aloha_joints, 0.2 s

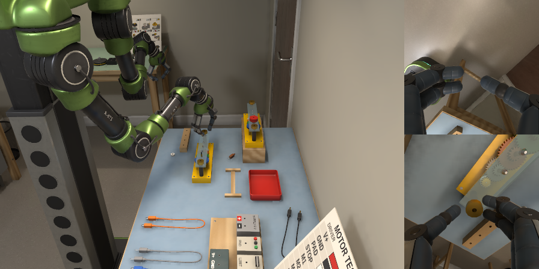R joints -62 23 86 -12 -70 -163, 376 287 100, 1 0 -100, -71 -70 0, 31, tips 0 -25 145, 12 24 147, -12 24 147. L joints 95 22 94 35 -95 127, 100 759 142, 0 0 -100, 85 53 0, 22, tips 0 20 130, 12 -19 130, -12 -19 131. Torso joints 596. Base. Camera 499 -1005 851, -9 85 -51, 100 7 -5
[1.653, 0.391, 1.647, 0.612, -1.654, 2.221, 0.17, 0.000, 0.020, 0.130, 0.012, -0.019, 0.130, -0.012, -0.019, 0.131, -1.080, 0.401, 1.502, -0.207, -1.229, -2.845, 0.25, 0.000, -0.025, 0.145, 0.012, 0.024, 0.147, -0.012, 0.024, 0.147, 0.596, 0.000, 0.000, 0.000]

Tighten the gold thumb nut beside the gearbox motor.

[1.653, 0.391, 1.647, 0.612, -1.654, 2.221, 0.18, 0.000, 0.020, 0.130, 0.012, -0.019, 0.130, -0.012, -0.019, 0.131, -1.079, 0.401, 1.502, -0.207, -1.229, -2.844, 0.18, 0.000, -0.020, 0.145, 0.012, 0.019, 0.147, -0.012, 0.018, 0.147, 0.596, 0.000, 0.000, 0.000]
